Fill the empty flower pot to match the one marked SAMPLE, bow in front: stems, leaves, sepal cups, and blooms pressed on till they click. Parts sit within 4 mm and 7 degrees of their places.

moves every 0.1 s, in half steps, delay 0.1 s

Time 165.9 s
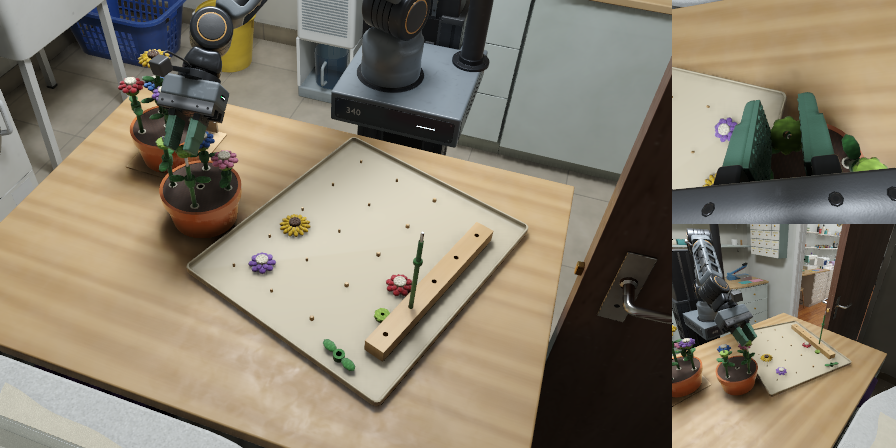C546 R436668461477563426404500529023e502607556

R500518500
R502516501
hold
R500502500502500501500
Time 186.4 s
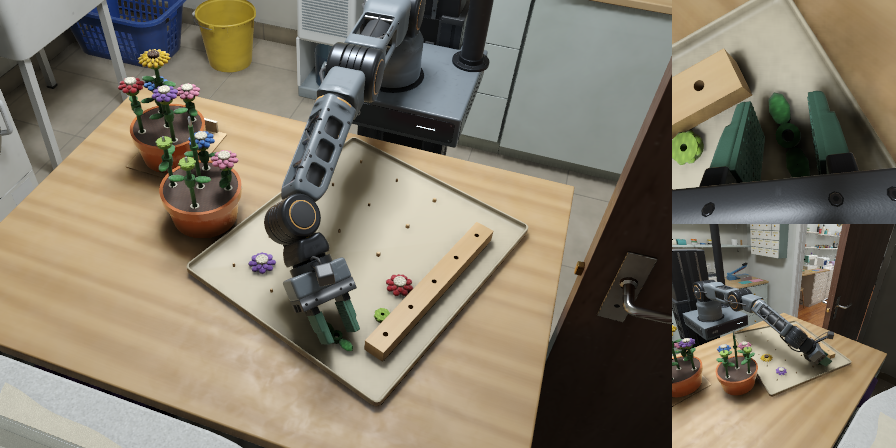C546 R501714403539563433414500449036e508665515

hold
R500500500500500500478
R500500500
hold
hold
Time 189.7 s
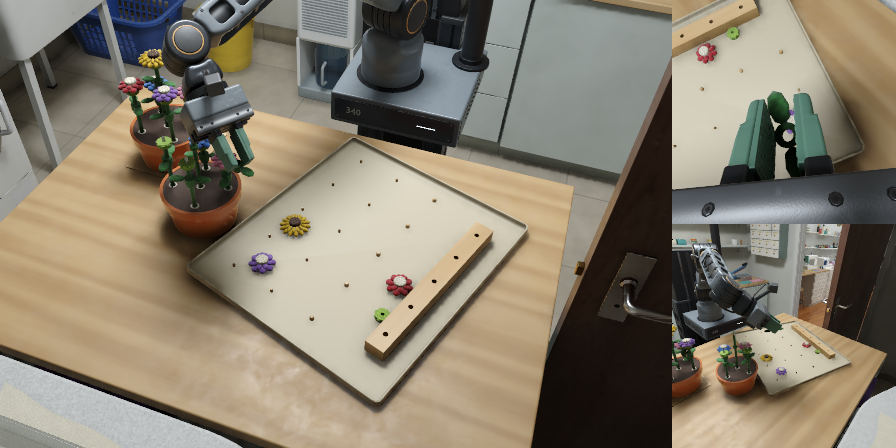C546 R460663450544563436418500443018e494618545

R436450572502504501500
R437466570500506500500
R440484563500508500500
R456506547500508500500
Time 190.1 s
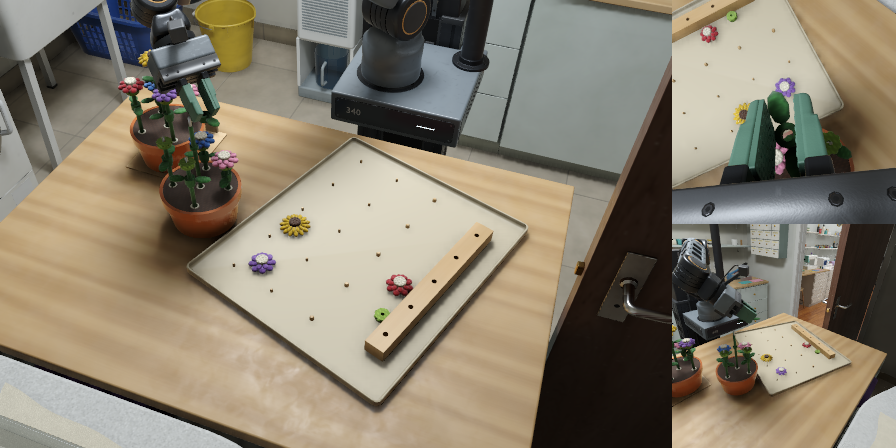C546 R445652468541563434415500447018e490615555

R475522529500506500500
R488522514500504500500
R494514503
R498506499
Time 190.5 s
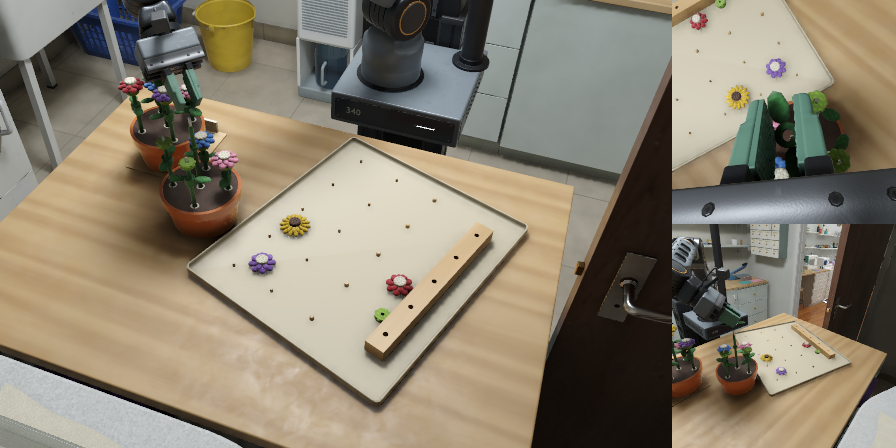C546 R440655474539563433413500450018e489614557

hold
hold
R500500500
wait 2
R500510500
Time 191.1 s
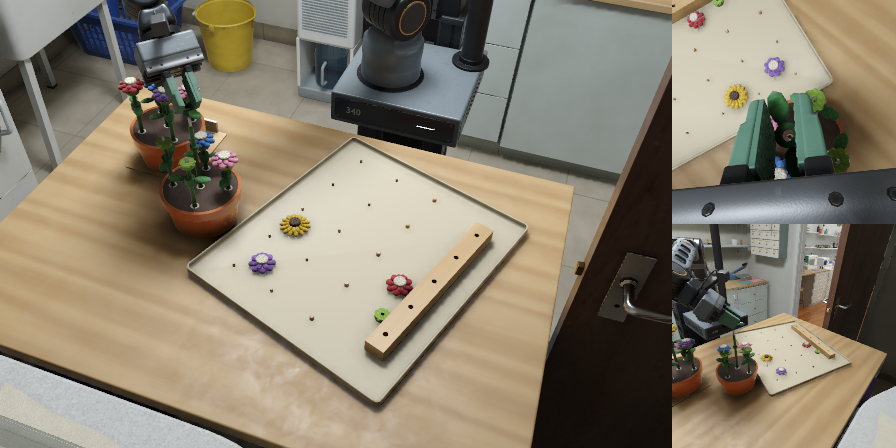C546 R440656474539563433413500450018e489614557

R501518503500502500500
R499522502
R500518500
R500520500
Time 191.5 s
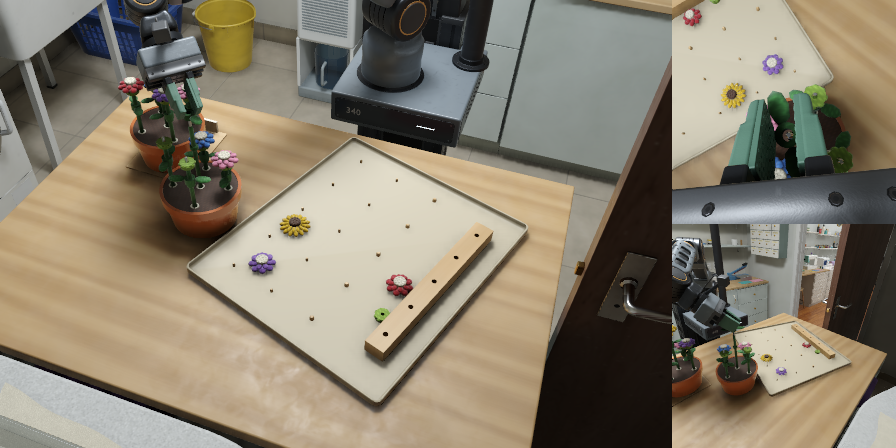C546 R440660474538563432413500451018e489615557

R500518500
R500510500
hold
hold
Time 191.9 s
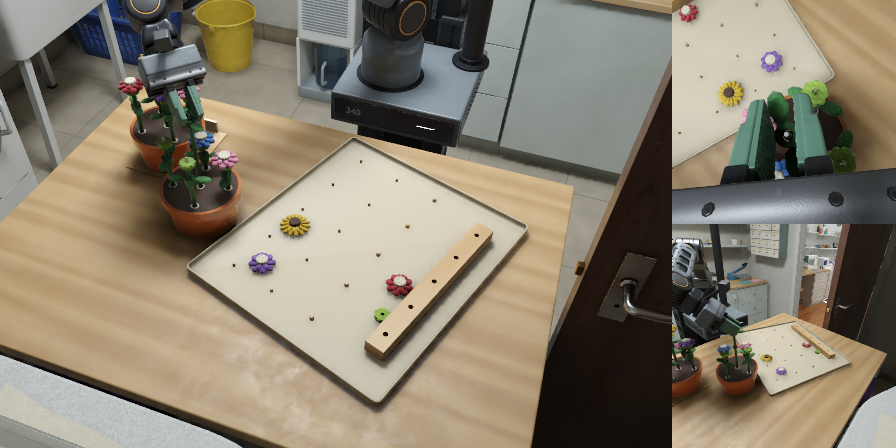C546 R440662474538563432413500451018e488615557

R500500500
R498502499
R498506499
R500510500
hold
R500502500
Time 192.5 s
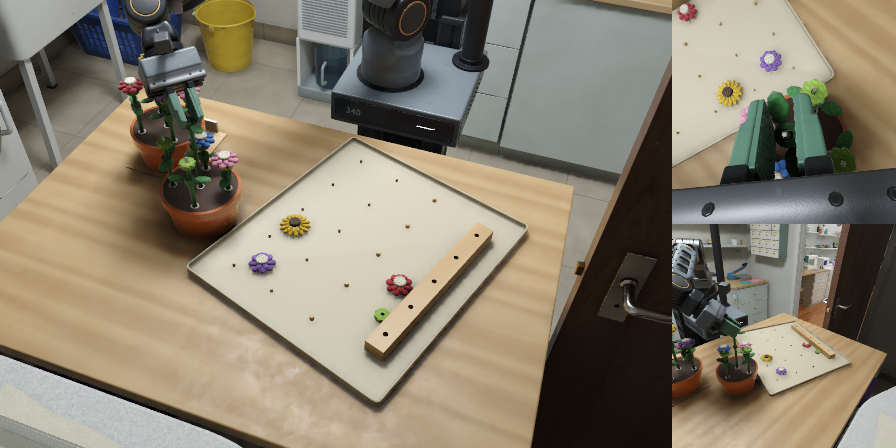C546 R440664474538563432413500451018e488615556

hold
hold
R500518500
R500534500501500498500
R500538500
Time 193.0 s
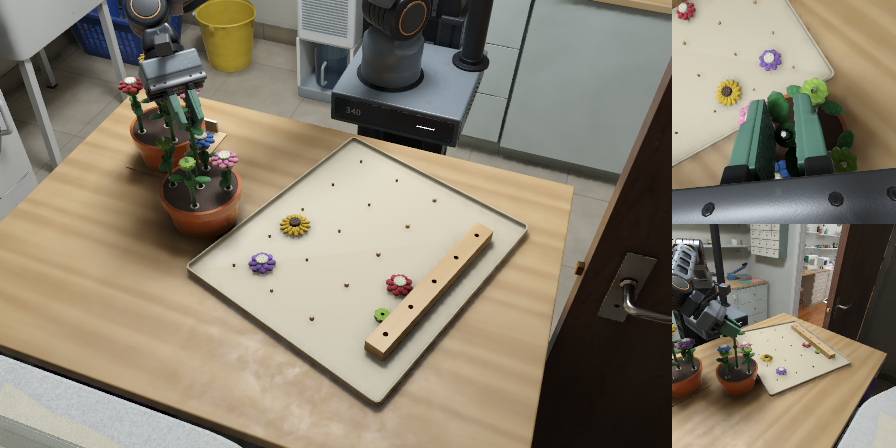C546 R440666474538563433413500451018e487616556

R500532500
R500524500
R500516500500500500512
R500508500
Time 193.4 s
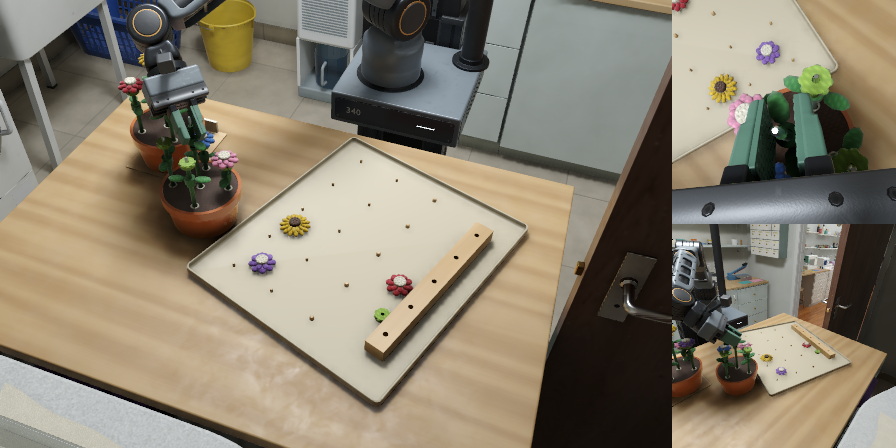C546 R440673474539563433413501451018e486617555

hold
hold
hold
hold
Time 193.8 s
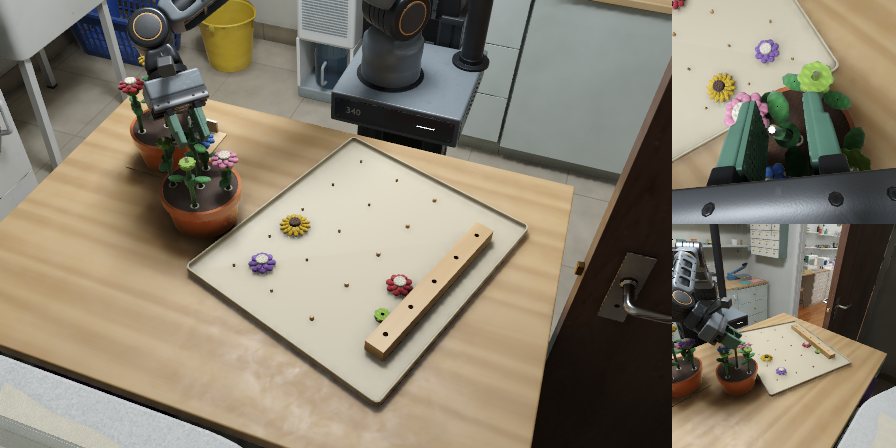C546 R440673474539563433413501451030e486618555

R500478500
R500454500
R502436501
R504432497501498503500
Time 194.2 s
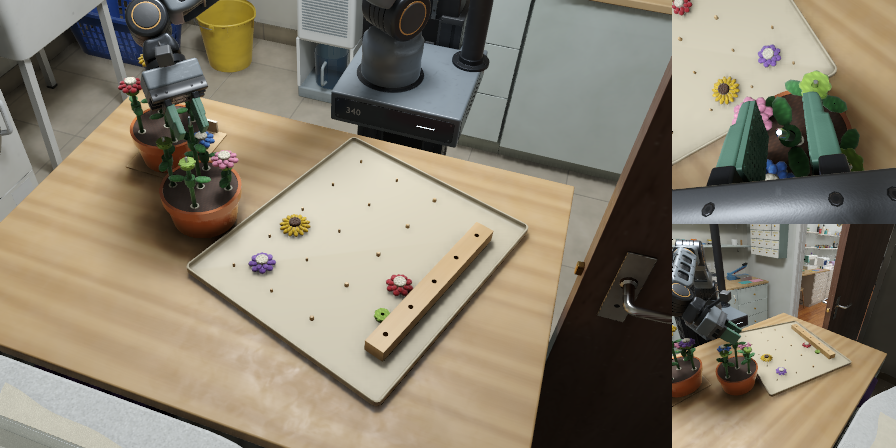C546 R440665474539563433413501451030e488616556

R517432482504494505500
R535444462511492506507
R548484449518490510500
R555530446520488513516
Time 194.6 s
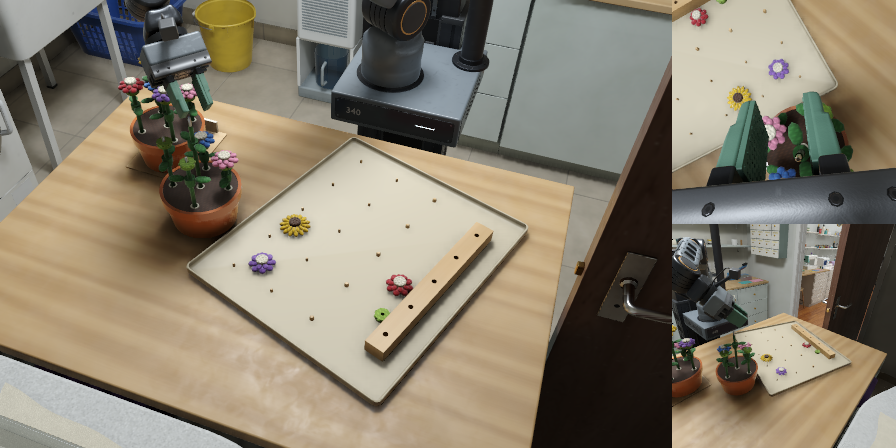C546 R445654468539568438415500447030e490615554

R549562447524490515500
R543576455524492518515
R537584461526494519500
R535584465526494519507
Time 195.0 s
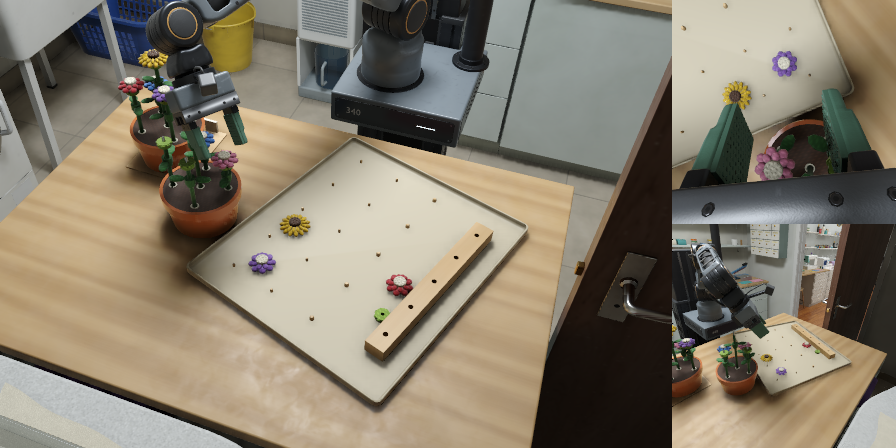C546 R455668458534583455419501441056e493619545

R533586465525494521500
R532586467523496520500
R532588467522496519500
R529588468520496518500
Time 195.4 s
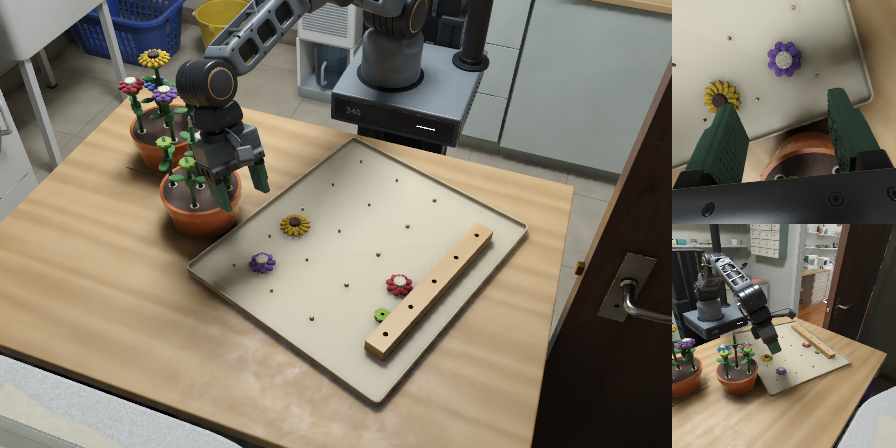C546 R463690449521595475422501438061e498629532

R526584473516496513500
R520574479510496510500
R515558485506496506500
R509542491
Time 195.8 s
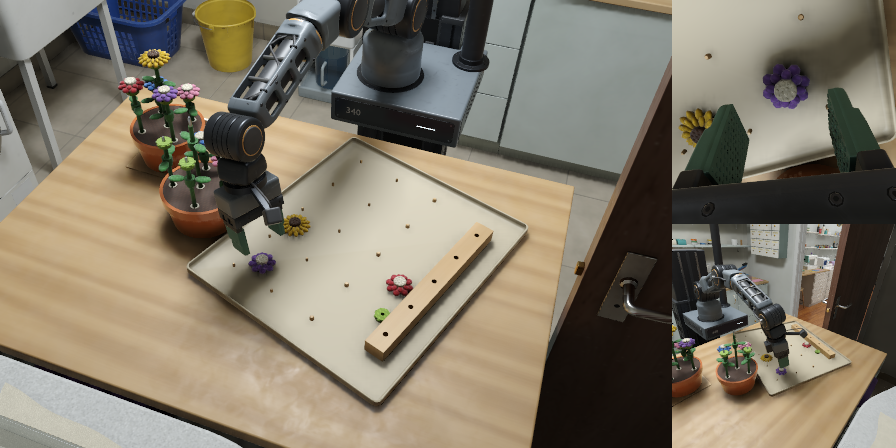C546 R468706444514598485424501435061e500639525

R505526496
R501512498
R501504498
R500502500
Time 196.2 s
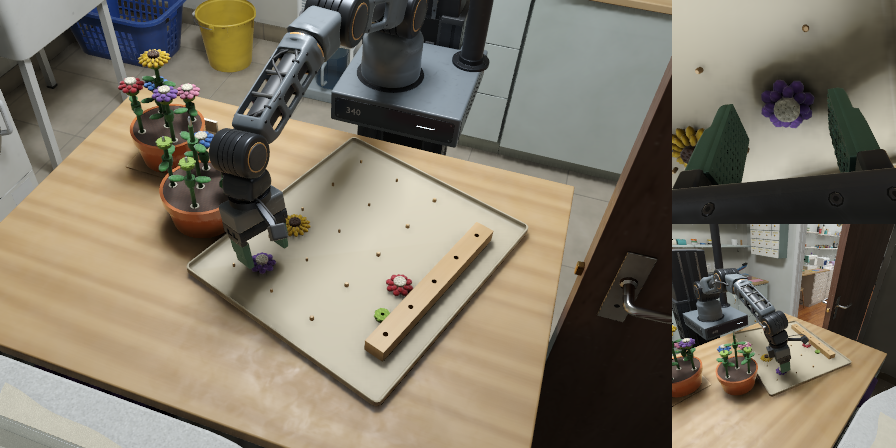C546 R468710444514598485424501435061e500641524

hold
hold
hold
R501518498502498501500
R501536498
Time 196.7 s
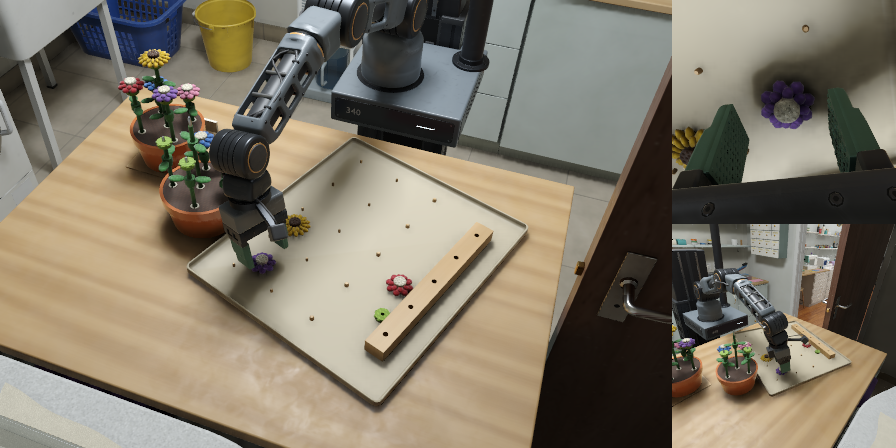C546 R468711444514598485424501435061e500642524

R501538498500500500500
R500524500
R499512502
hold
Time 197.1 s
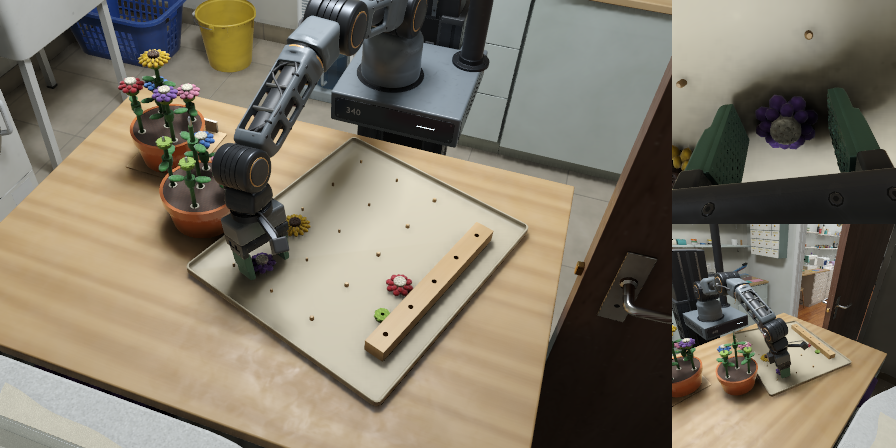C546 R468717443514598485424501435061e499645523

hold
R500498500500500500472
hold
hold
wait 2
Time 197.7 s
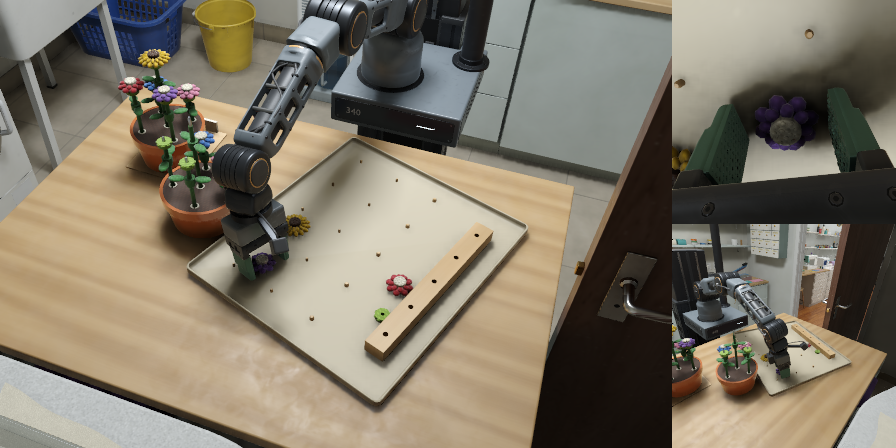C546 R468717444514598485424501435054e499644523

hold
hold
hold
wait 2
R497476501500502500500
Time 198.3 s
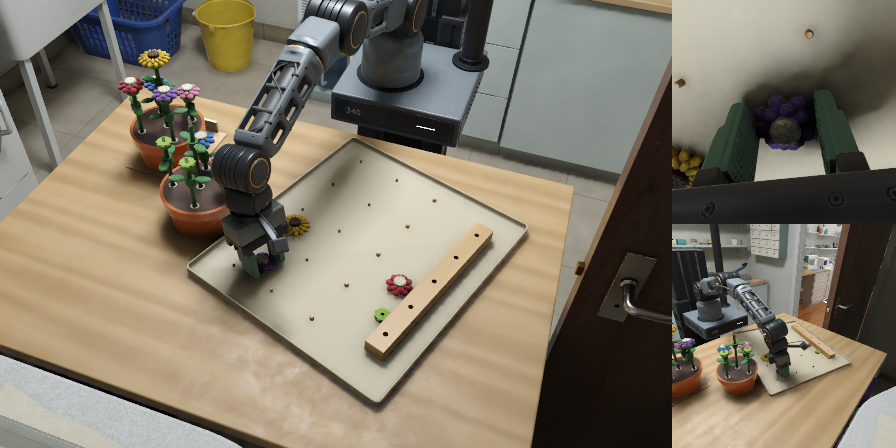C546 R468717444514598485424501435044e499644523

R492448502500508500500
R484426509500520500500
R473420515500530500500
R471424516500536500500
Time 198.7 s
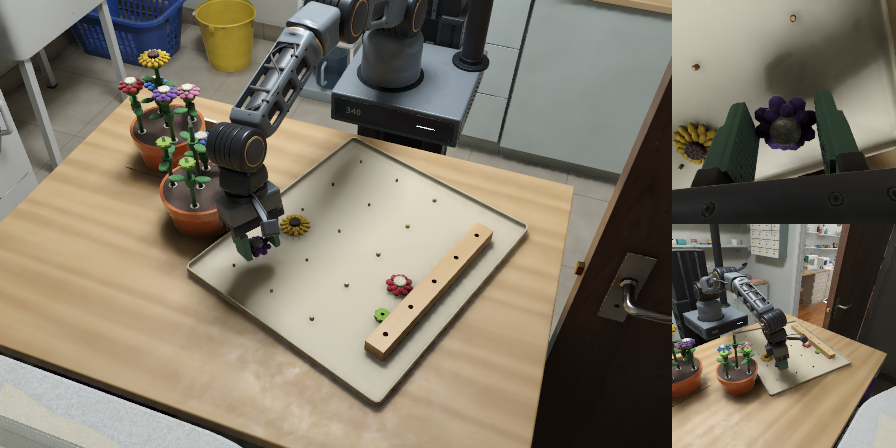C546 R465703445511598483416500446044e499637527

R473434517500536500500
R473440515500536500500
R473442515500536500500
R472442514500536500500
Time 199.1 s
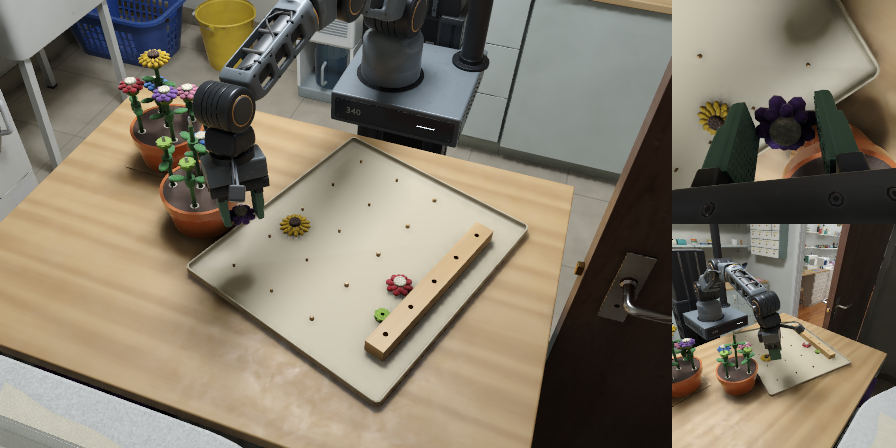C546 R459689449506598481404500471044e499630531

R473444515502536501500
R473446515502536501500
R473446515500536500500
R471446516500536500500
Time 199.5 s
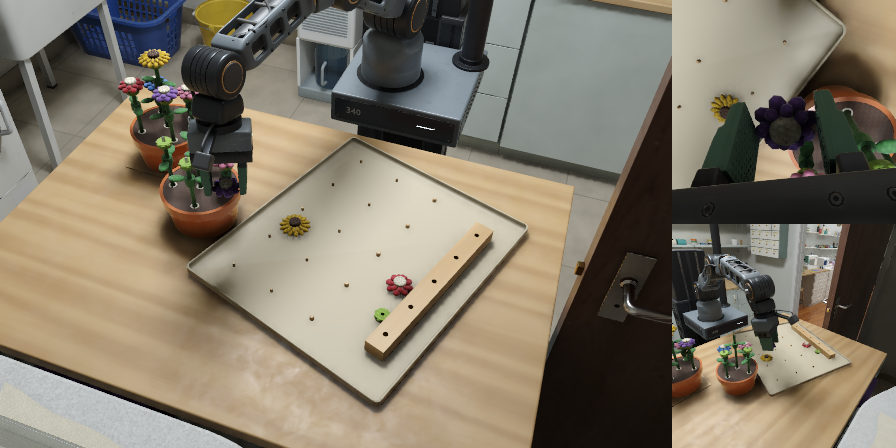C546 R454678452501598480400500495044e498628533

R469446519500538500500
R463446521500538500500
R460452524500536500500
R452474529500532500500
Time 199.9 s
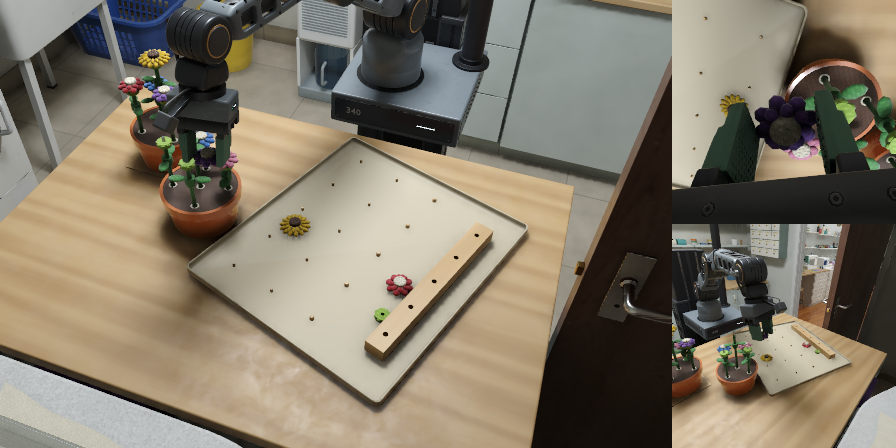C546 R446666456495598481403500524044e497627535

R451496530500530500500
R461518525500520500500
R476530514501510503500
R490524506
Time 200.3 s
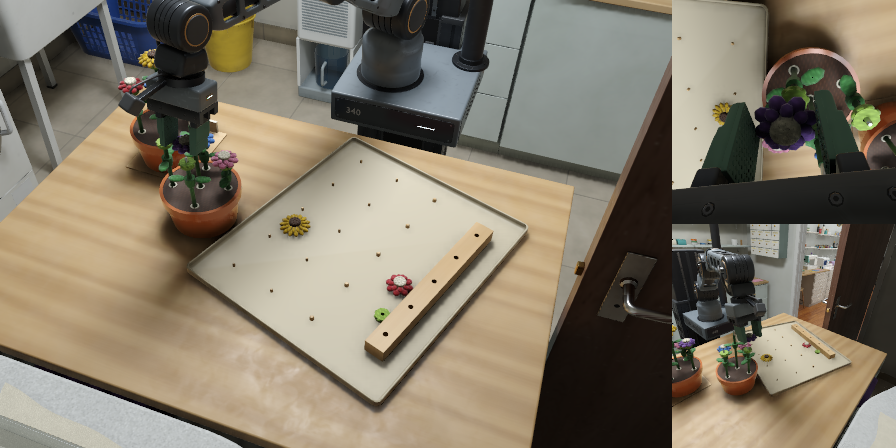C546 R437668462491598482409500542044e493627538

R496514503500502500500
hold
hold
R500500500
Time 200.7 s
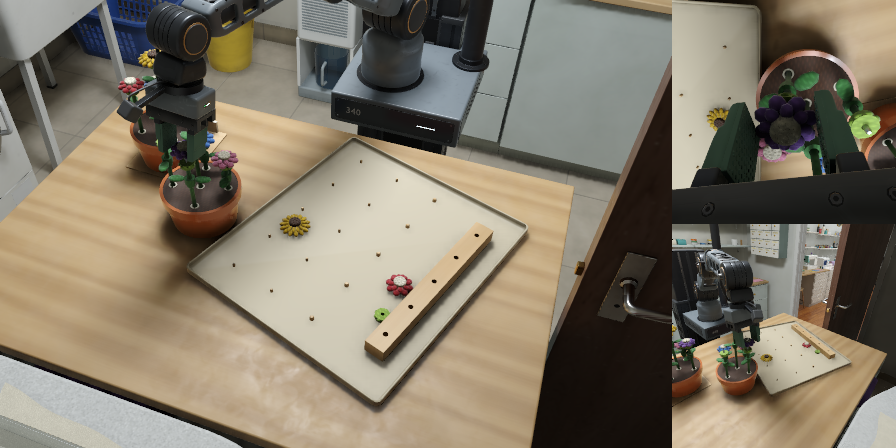C546 R436669462491598482410500543044e493626538

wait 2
R500508500
R499516502
R499518502
R500514500
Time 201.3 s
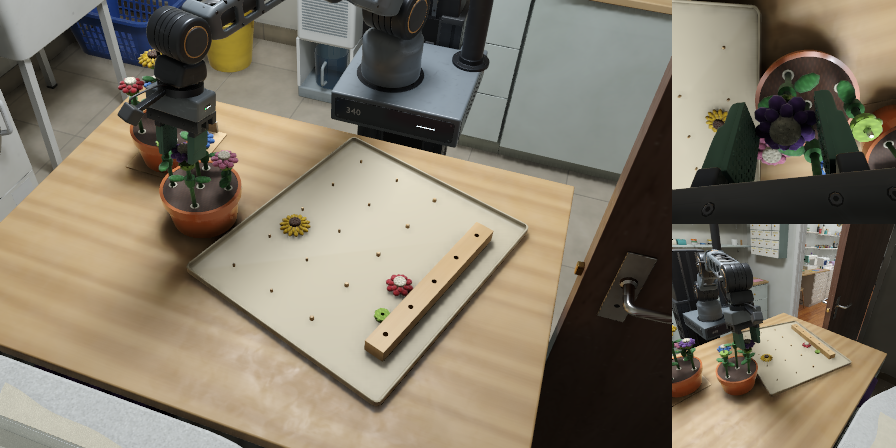C546 R436671463491598482410499543044e493626538

R500512500
R502512501
R500506500
hold
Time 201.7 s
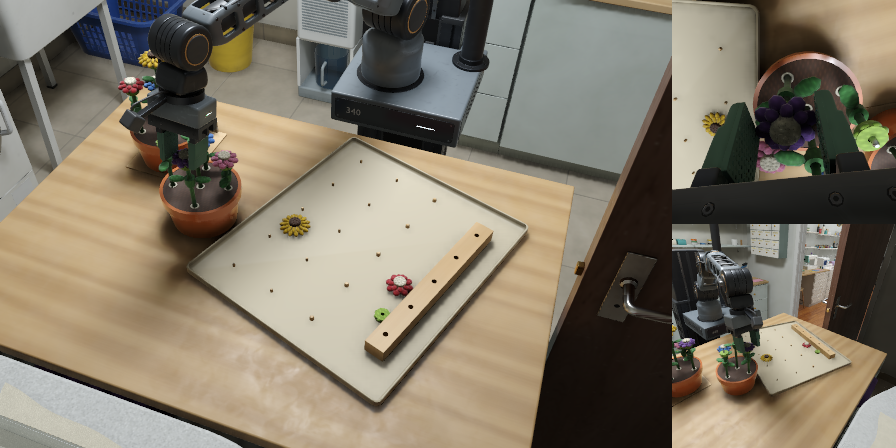C546 R436674463491598482410499543044e493626538

hold
hold
R500514500
R500524500
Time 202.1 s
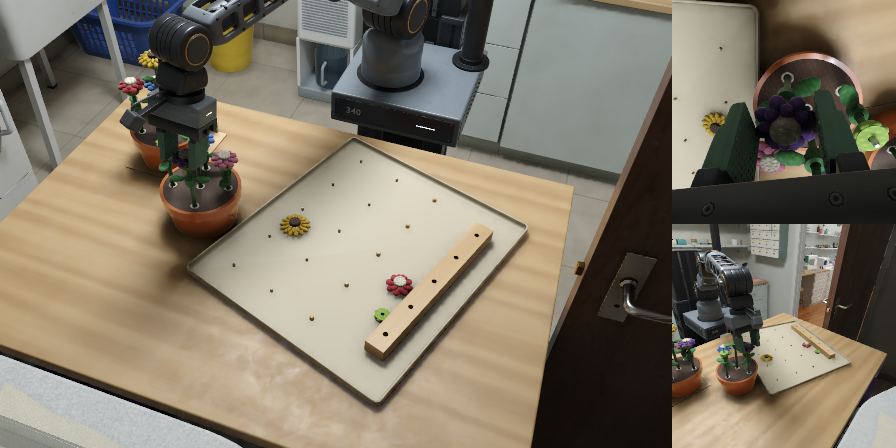C546 R436674463491598482410499543044e493626538

R500530500
R498534499
R499534497
R499532497
R499520497
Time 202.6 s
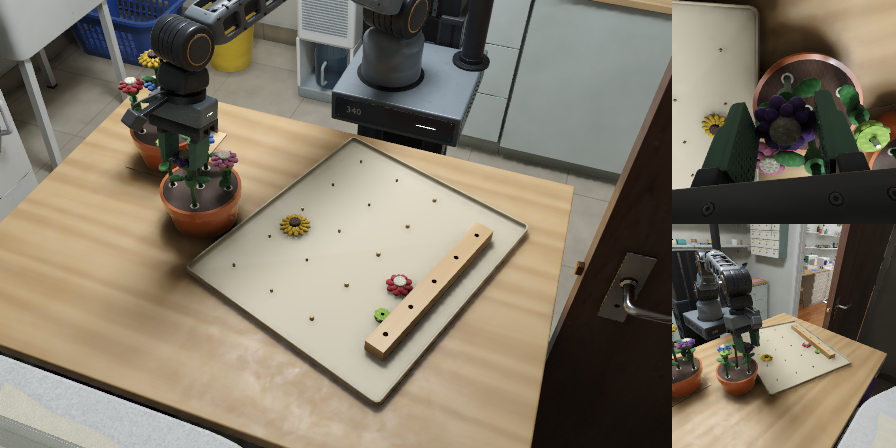C546 R436674463490598481410499543044e494625539

R498508499
R498504499
hold
hold
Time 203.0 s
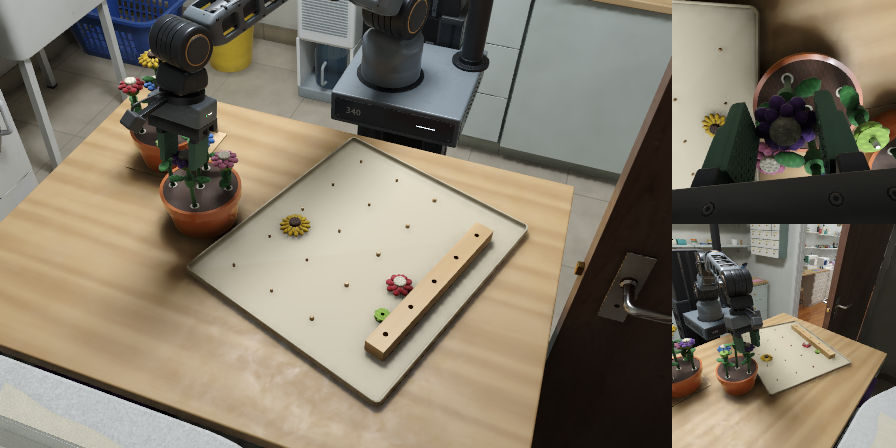C546 R436674463491598482410500543044e493626538

R500502500500500500517
hold
hold
hold
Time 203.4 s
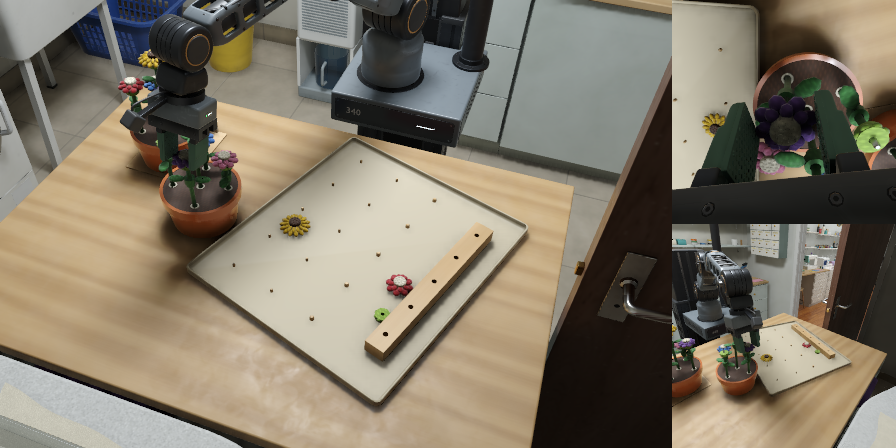C546 R436674463491598482410500543044e493626538

hold
R500500500
hold
hold
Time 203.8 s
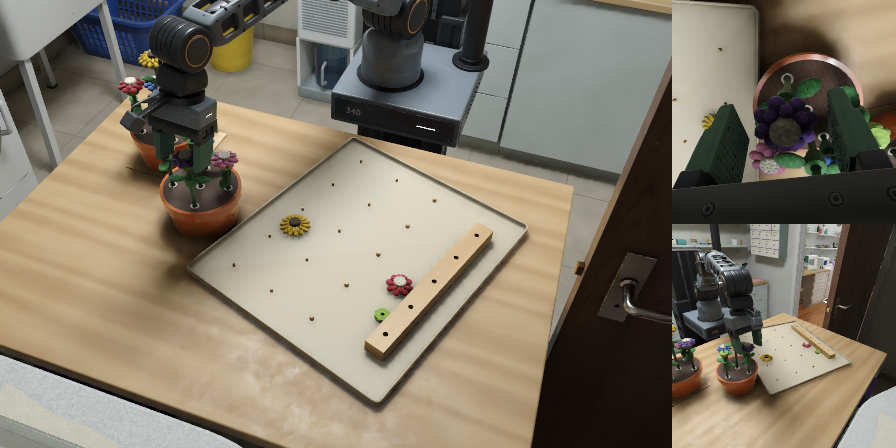C546 R436674463491598482410500543061e493626538

R503474499
R511450497500496500500
R541452484495486502500
R574468470489474503500
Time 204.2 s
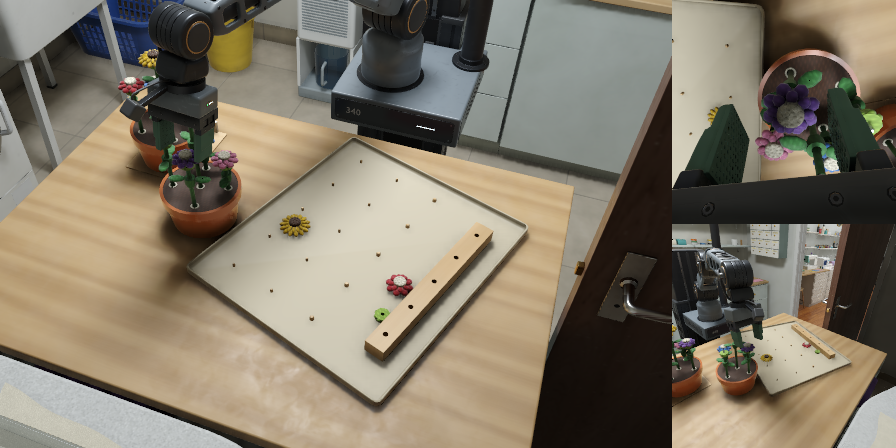C546 R440667461491598480408500539061e495623539

R590482465488468505500
R589494467486468504500
R583506470485468503500
R577514472483466502500
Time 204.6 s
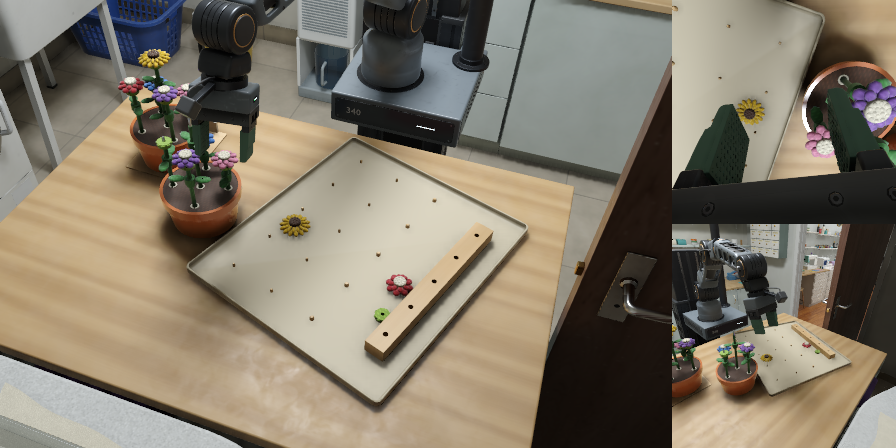C546 R459665454494595468401499515061e505614542

R573522474482466499500
R571528475482468499500
R567530477483468498500
R567532477483468498500
